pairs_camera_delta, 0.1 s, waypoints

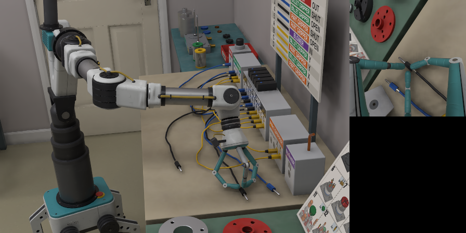R 208 237 1459, 17 98 -12, -14 15 98, 14, tips 0 -14 165, 12 7 165, -11 7 165. Base. Camera 877, -6 -89 -45

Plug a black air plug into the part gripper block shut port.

position x=+1 y=+12 z=+4 rotation rx=-0.4 ry=+0.1 rz=-0.2 grip=+10 thumb thumb_x=+0 thumb_y=-4 thumb_z=+3 index index_x=+4 index_y=+2 index_z=+3 middle middle_x=-5 middle_y=+2 middle_z=+3 | base forward=+0 left=+0 turn_left=+0.0
